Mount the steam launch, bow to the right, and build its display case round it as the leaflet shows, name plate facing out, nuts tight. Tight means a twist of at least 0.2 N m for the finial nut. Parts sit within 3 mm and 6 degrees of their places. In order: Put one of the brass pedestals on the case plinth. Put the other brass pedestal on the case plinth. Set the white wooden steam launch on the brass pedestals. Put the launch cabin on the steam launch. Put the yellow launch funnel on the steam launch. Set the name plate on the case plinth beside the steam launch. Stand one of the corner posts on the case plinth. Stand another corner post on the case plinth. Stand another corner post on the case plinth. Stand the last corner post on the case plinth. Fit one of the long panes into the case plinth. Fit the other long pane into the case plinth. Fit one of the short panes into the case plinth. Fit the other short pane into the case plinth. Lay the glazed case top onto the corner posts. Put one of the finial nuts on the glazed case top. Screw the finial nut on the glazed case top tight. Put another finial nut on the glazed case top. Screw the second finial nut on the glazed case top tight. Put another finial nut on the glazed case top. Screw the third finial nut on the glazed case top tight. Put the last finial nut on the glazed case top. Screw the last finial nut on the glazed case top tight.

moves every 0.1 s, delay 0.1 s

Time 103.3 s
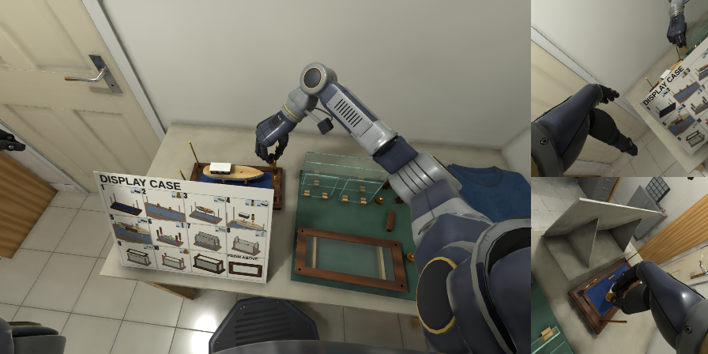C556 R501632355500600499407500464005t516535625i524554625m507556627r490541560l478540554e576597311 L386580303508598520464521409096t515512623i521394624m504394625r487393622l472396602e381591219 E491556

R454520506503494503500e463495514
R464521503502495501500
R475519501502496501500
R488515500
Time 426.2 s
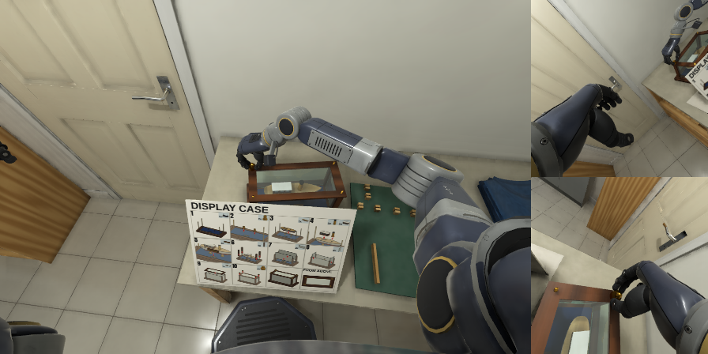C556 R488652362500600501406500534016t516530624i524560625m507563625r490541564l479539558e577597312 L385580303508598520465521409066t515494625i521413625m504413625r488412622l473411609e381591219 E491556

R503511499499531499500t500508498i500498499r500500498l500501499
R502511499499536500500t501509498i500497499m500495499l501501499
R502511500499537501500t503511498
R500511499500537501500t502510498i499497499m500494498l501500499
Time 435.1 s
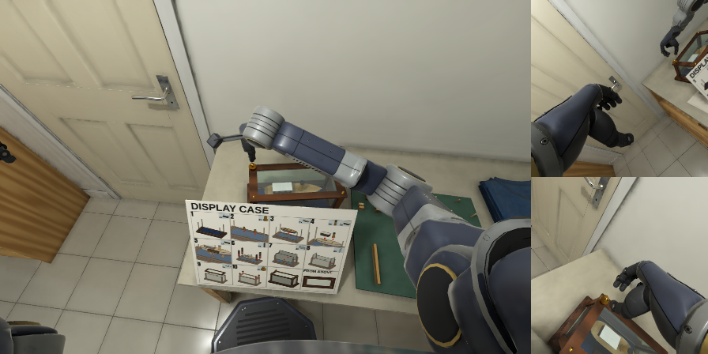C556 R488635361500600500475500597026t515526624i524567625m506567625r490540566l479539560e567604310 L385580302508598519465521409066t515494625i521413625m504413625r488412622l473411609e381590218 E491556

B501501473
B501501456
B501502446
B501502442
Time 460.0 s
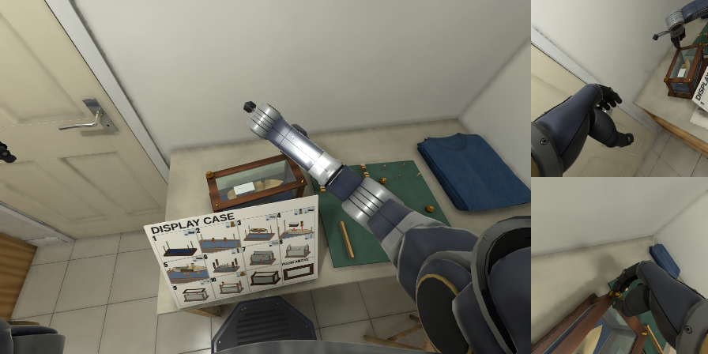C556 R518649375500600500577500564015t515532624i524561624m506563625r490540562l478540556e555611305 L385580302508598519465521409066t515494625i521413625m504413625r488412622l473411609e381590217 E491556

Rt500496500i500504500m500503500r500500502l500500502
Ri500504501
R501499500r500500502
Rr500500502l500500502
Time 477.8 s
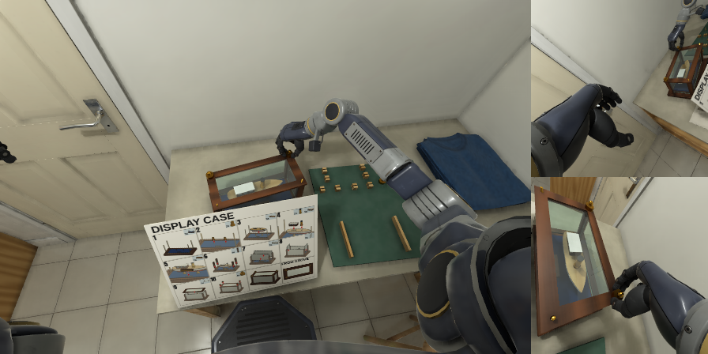C556 R518652375499600501409499542014t516532624i523560625m506563625r490540565l479539559e584605301 L385580302508598520465521409066t515494625i521413625m504413625r488412622l473411609e381590218 E491556

R502511499499527499500t500508498l500500498e502511487
R501511499499534499500t500509498i499497499m500495498r499501498e500513485
R500510498499536500500t501510497
R499510498499536500500t501510497i499496499m500496499l501500499
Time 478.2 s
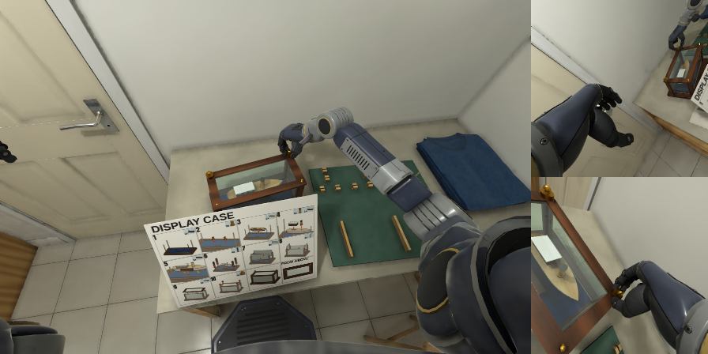C556 R519653376500600501436499577011t515534623i524559624m506560624r490541562l478540556e584609297 L385580303508598520465521409066t515494625i521413625m504413625r488412622l473411609e381590219 E491556

R499509499500537500500t502511497m500496499r500500499
R499509500499537500500t503512497
R499509500499536500500t504513496i498495498m501495498r500500498l501501499e478509503
R500509500499537500500t506514496m501494498e478505508
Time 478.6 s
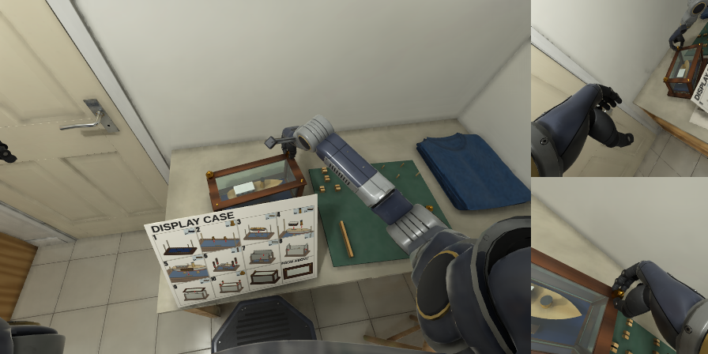C556 R518653376500600501478499598009t511534623i524557624m505560624r490541561l478540556e578616293 L385580303508598520465521409066t515494625i521413625m504413625r488412622l473411609e381590219 E491556

R500509501499537500500t505516495i498495499m500493498e475502511
R500509501500529500500t504517495i498494499l500500499e479500509
R500509500500515499500t504518494i498493498m500493497
Rt504520493i498492497m501491496r500501499
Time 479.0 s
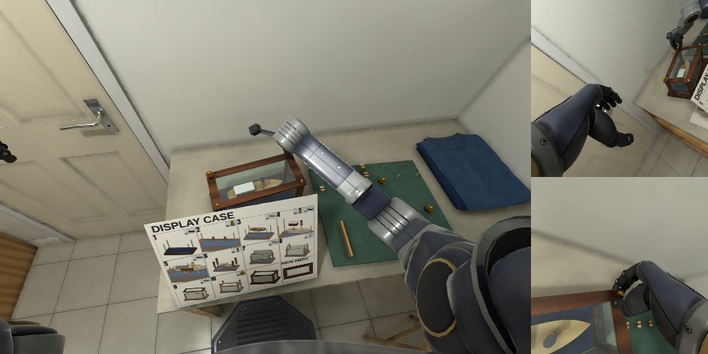C556 R518653376500600501530499595008t513535623i524557624m505559624r490541560l478541554e569616297 L385580303508598520465521409066t515494625i521413625m504413625r488412622l473411609e381590219 E491556

Rt504521492i498491497r500501498l501500499
Rm501490497l501501498
R500507500500499500500r500501498
R500502500500496500500t503519493i498492497m500491497r500501498l500501498
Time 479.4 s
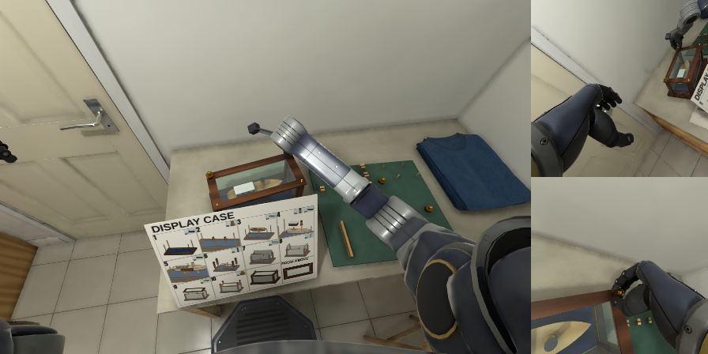C556 R518653376500600501532499595007t514535623i524557625m505558624r490542558l478541553e568616298 L385580303508598520465521409066t515494625i521413625m504413625r488412622l473411609e381590219 E491556

R501496500499494500500t503518494i498493497m500493497
R501491500499494500500t502511497i499497499m501497498r500499502l501499501
R501487500500496500500t501499500i500504500m501503500r500499503l501498504
R501487500502498500500t501492501i500508500m501507500r500498505l501498505
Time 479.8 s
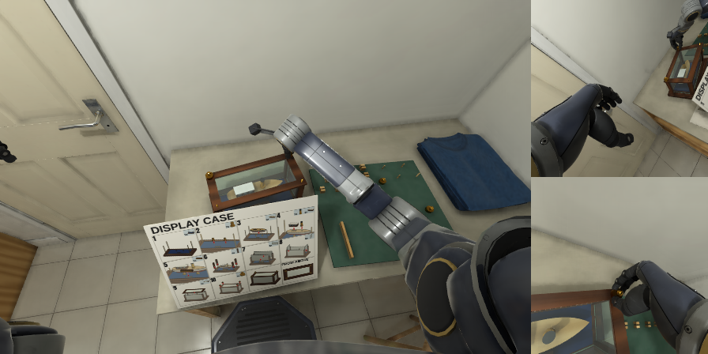C556 R518652374500600499524501597010t515535624i524559625m506561626r490542558l478541552e569616296 L385580302508598519465521409066t515494625i521413625m504413625r488412622l473411609e381590217 E491556

R501490499502499500500t500491501i500507500m501505499
R501498497i500505500l500500502
Rt500497500r500500502l500500502
hold
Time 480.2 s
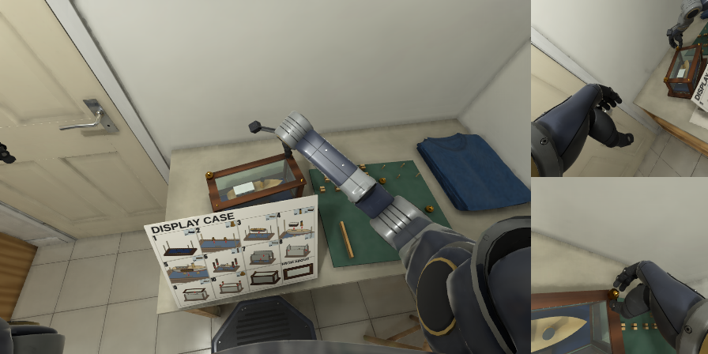C556 R518649375500600501523499597025t515526625i524567625m507567625r490541562l478539557e570615297 L385580302508598520465521409066t515494625i521413625m504413625r488412622l473411609e381590218 E491556

Rt500501500r500500502l500500502
R500500499r500500502
R500500499
Rr500500502
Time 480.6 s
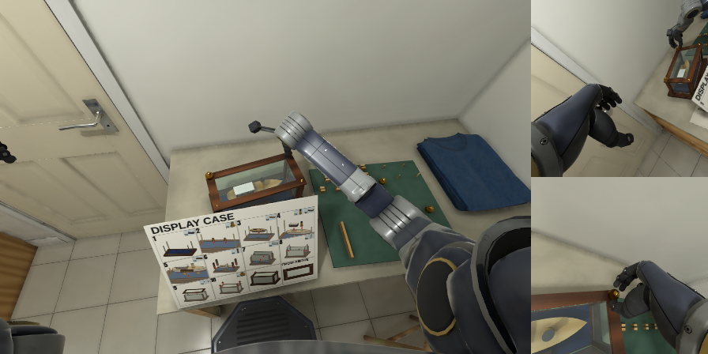C556 R518649375500600500523500597025t515527625i524567625m507567625r490541564l478539559e570615297 L385580302508598519465521409066t515494625i521413625m504413625r488412622l473411609e381590217 E491556

hold
hold
R500499499500478500500
R499499499500455500500e528497490
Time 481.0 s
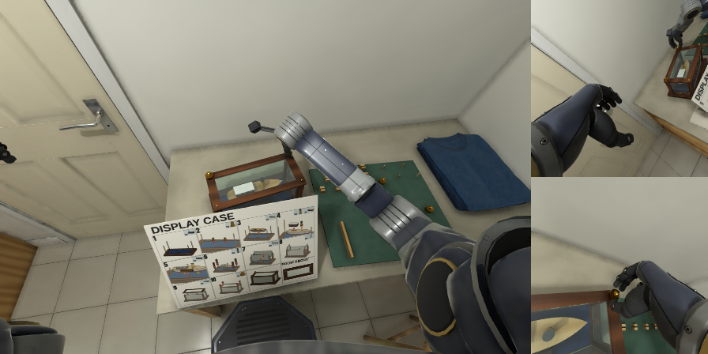C556 R518649375501600500518500598025t515527625i524567625m507567625r490541566l478539559e570615297 L385580302508598519465521409066t515494625i521413625m504413625r488412622l473411609e381590218 E491556

R501499498500450500500
R503498498500451501500
R503499499500452501500
R502499500500453500500
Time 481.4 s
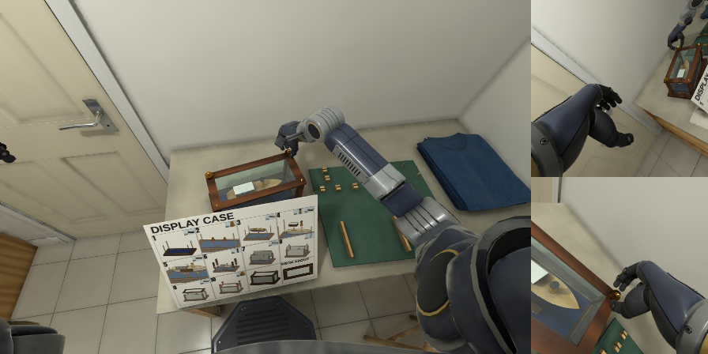C556 R517649375501600500446500584025t515527625i524567625m507567625r490541566l478539559e581612295 L385580302508598520465521409066t515494625i521413625m504413625r488412622l473411609e381590218 E491556

R502500500500454500500t500506500i500496500m500495500
R502501499500454501500
R501502499500460501500t500505500i500496500m500495500
R500504499500480501500t500503500i500496500m499500500
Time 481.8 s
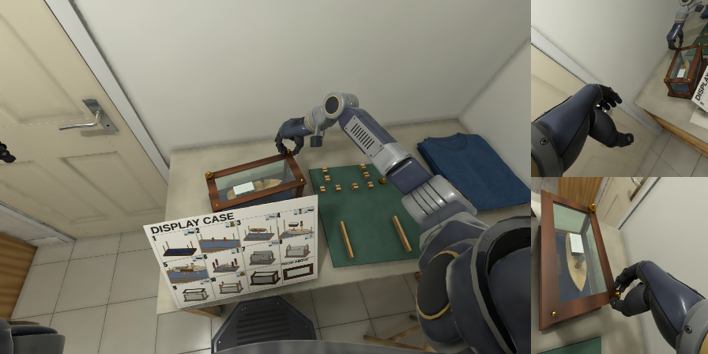C556 R518649375501600500407501537017t515531625i524564625m507564625r490541566l478539559e583604302 L385580302508598519465521409066t515494625i521413625m504413625r488412622l473411609e381590218 E491556

R501507498500503501500i499500500m500499500
R501507498500525500500t500508497i499498499m500497499r500500499l501500499e509510485
R500506498499539500500r500500497l501500498
R500506498499544501500t502507498m500495498
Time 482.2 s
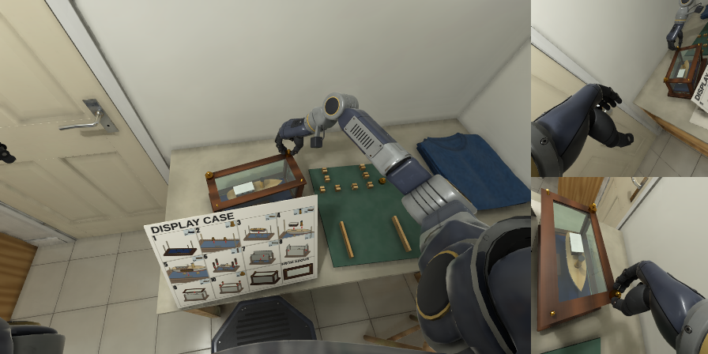C556 R518650375501600501410500544013t514534624i523562625m507563625r490541566l479539559e583604303 L385580302508598520465521409066t515494625i521413625m504413625r488412622l473411609e381590218 E491556

R499505498500545500500t502506499r500500497l500500498
R498505499500546500500
R499505499500548501500
R499505499500549501500
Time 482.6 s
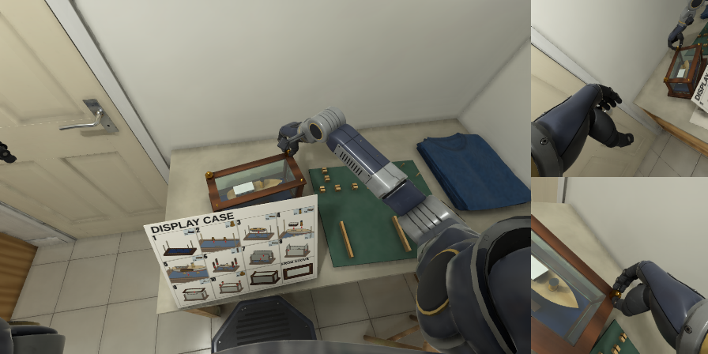C556 R518650375500600500458500591012t513534624i523561624m507563625r490541562l479539556e582611295 L385580303508598520465521409066t515494625i521413625m504413625r488412622l473411609e381590218 E491556

R499505499500550500500e469509508
R499505500500551500500e467501516
R500505500500552500500e463496521
R500505500500552500500e459492522
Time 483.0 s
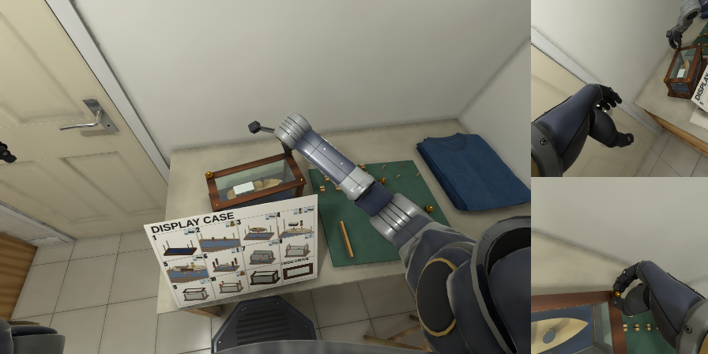C556 R518650376500600500523500597012t513535624i523561624m507563625r490541562l479539556e570615298 L385580303508598520465521409066t515494625i521413625m504413625r488412622l473411609e381590218 E491556

R500505500501551500500m499495499r500500499l500501499e457488522
R500501499501537500500t501503499m500498499
R500496499t501500500i500501500m501500500r500500501l500500501
R501495499t500497500i500502500m500501499r500500501l500499501
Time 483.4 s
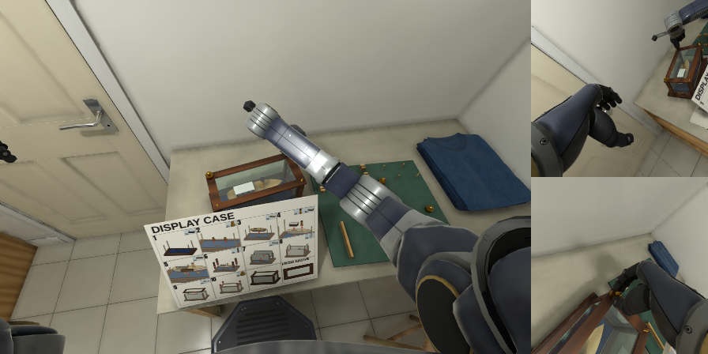C556 R518650376500600500581500559012t513536624i523561624m507564626r490541561l479540555e554610307 L385580303508598519465521409066t515494625i521413625m504413625r488412622l473411609e381590218 E491556

Rt500496500i500504500m500502499
Rt500494500m500503500
Rt501494501i500502501m500502501r500500502l500500501
R501499499i500502501l500500502
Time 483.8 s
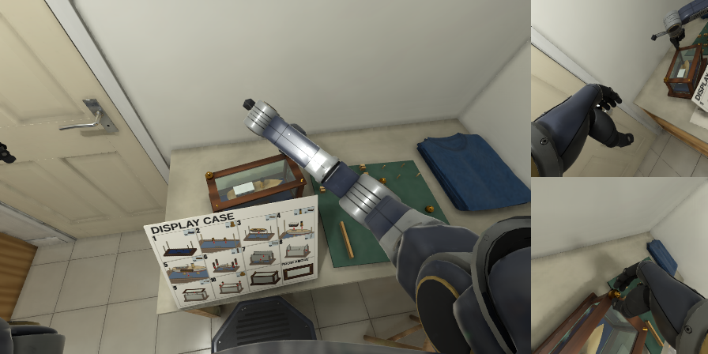C556 R517649375500600500581500558020t513531624i523564624m507567625r491541563l478539556e553610307 L385580302508598520465521409066t515494625i521413625m504413625r488412622l473411609e381590218 E491556

Rr500500502
Rt501499500r500500502l501500502
R502498499
hold
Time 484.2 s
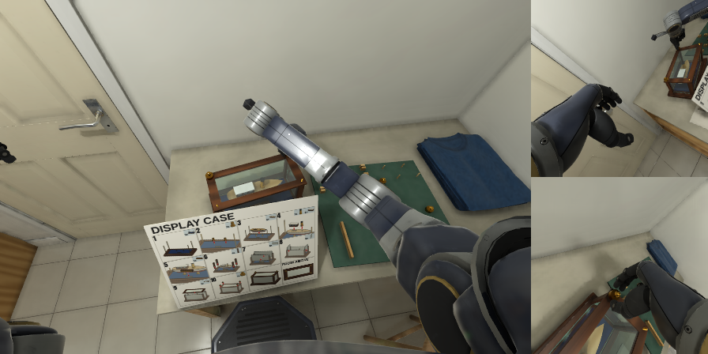C556 R517649375500600500581500558024t514527624i523566625m507567626r491540565l478539559e553610307 L385580302508598519465521409066t515494625i521413625m504413625r488412622l473411609e381590217 E491556

hold
hold
R501500499500497500500
R501500499500478500500
R501500499500459500500e534511483
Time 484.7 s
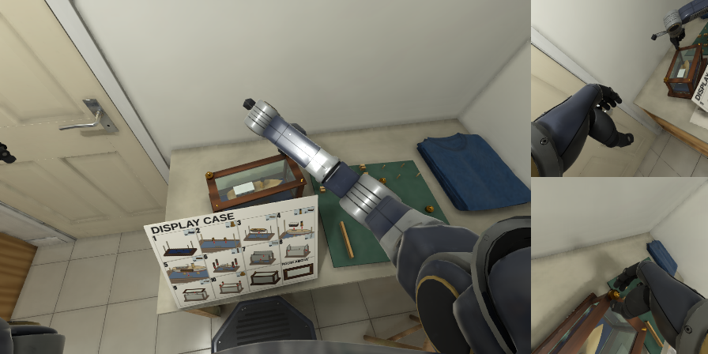C556 R518648375500600501581500559024t515527624i523566625m507567626r491540566l479539559e554610307 L385580302508598520465521409066t515494625i521413625m504413625r488412622l473411609e381590218 E491556

R501499498500451500500
R501499497500449500500
R501499498500449500500e536503480
R501499498500449500500
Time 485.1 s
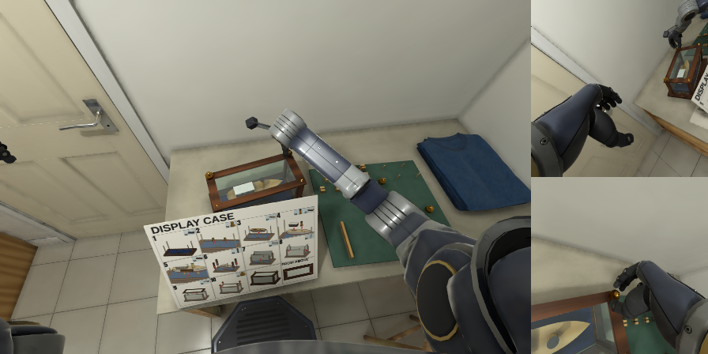C556 R517649375501600500523500597024t515527624i523566625m507567626r491540566l479539559e569615298 L385580302508598520465521409066t515494625i521413625m504413625r488412622l473411609e381590218 E491556

R502499499500450501500
R502500499500451501500e526484502
R502499499500452501500
R503499499500453501500t500502500i501499500m500497500
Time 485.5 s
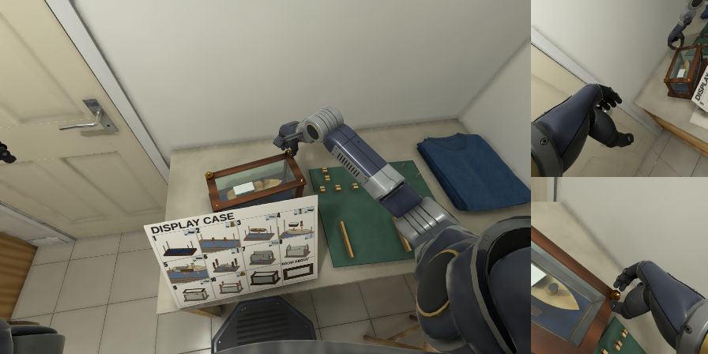C556 R517649374501600500448501586024t515527624i523566625m507567626r491540566l479539559e582611295 L385580302508598520465521409066t515494625i521413625m504413625r488412622l473411609e381590218 E491556

R503500500500453501500t500505500i501496500m500494500
R502502500500452500500i500496500m500494500
R500503500500466501500t500504500i500495500m500495500
R500507499i500499500m500499500
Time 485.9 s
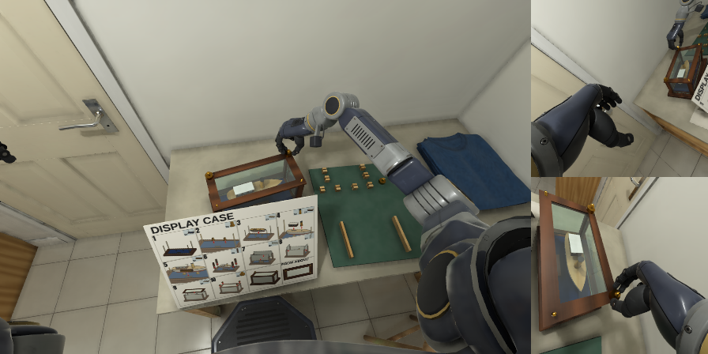C556 R518649375501600500408501538018t515530624i524564625m507563626r491540566l479539559e583602304 L385580302508598520465521409066t515494625i521413625m504413625r488412622l473411609e381590218 E491556

R501508498499512500500t501508498i499496499m499497499r499500499l500500499
R502507498499533499500t501514496i499494498m499496499r499500497l500500497
R502507498499543500500t502517494i499493497m500494498r500500497e510517477
R501506498499545501500r500500497l501500497
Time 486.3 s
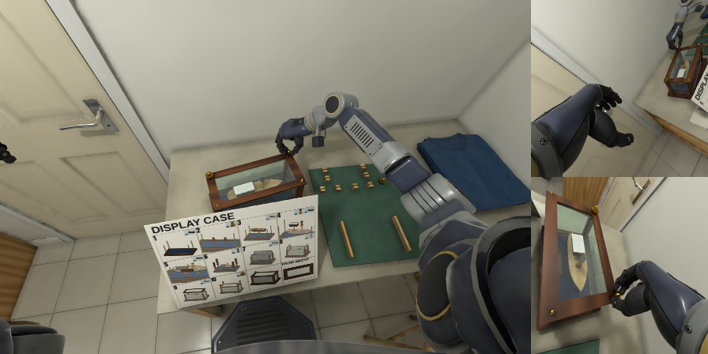C556 R518650375500600501406500533010t515533624i523559625m506557623r490540565l479539559e584604302 L385580302508598520465521409066t515494625i521413625m504413625r488412622l473411609e381590218 E491556

R500506498499545500500i499495499r500500497
R499506498499545500500t500513496l501501498
R499506498499546500500r500500497l500500498
R499506499499548500500
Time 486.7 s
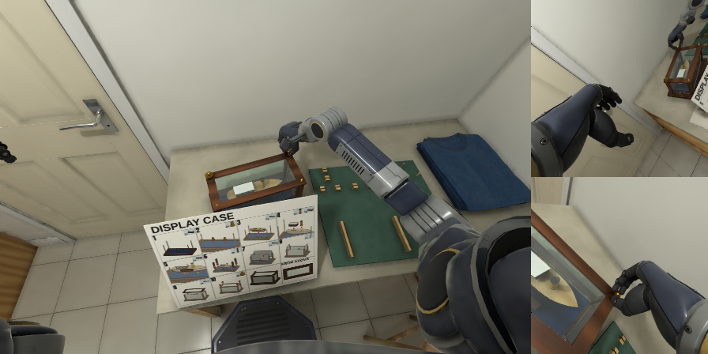C556 R518650375500600501454499589006t516536623i523557625m507557623r490540561l479540555e582611295 L385580303508598519465521409066t515494625i521413625m504413625r488412622l473411609e381590218 E491556

R499506499499551500500t500511496m499494499r500501497l500500498e468507510
R500506499500552501500i499496498m499495499l500501498e466500517
R500506499500551500500t500509497i499497498r500501498e463496521
R501506499499551500500r500501498l500501499e459491523
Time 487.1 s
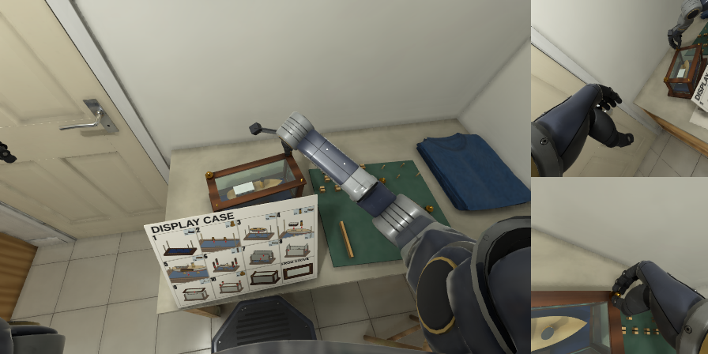C556 R517650376500600500518499598006t515536623i523557625m506558623r490541558l479540553e569614299 L385580303508598520465521409066t515494625i521413625m504413625r488412622l473411609e381590218 E491556

R501505499500549501500t500508498i500497499m500496500r500501499e458488522
R501501498500531500500t500503499i500498500m500498500
R500496498t500499500i500501500m500501500r500499501l500499501
R501496498t500498500i500502500m500502500
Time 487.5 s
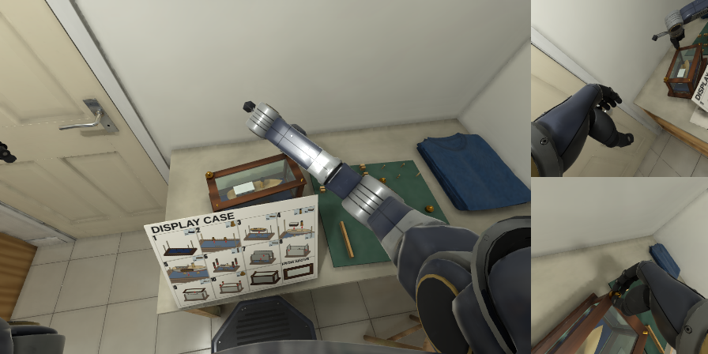C556 R518650376500600501578499563007t515536623i523558624m506558623r490542556l478541551e555610307 L385580303508598520465521409066t515494625i521413625m504413625r488412622l473411609e381590218 E491556

Rt500497500i500503500m500502499
Rt500495500i500504500m500503499
Rt500495501i500505501m500504501r500500502l501500502
Rt500495501i500505501m500505502r500501505
